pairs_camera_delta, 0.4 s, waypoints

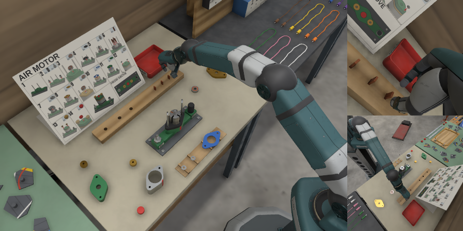R -21 -184 1225, 6 46 89, -73 -58 35, 12, tips 15 28 124, 15 66 125, 6 43 74. Base. Camera 964, 0 -58 -82

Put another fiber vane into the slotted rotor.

position x=+0 y=+13 z=+18 rotation rx=+0.2 ry=-0.1 rz=+0.0 grip=-1 thumb thumb_x=+0 thumb_y=-1 thumb_z=+0 index index_x=+0 index_y=+0 index_z=+0 middle middle_x=+0 middle_y=+0 middle_z=+0
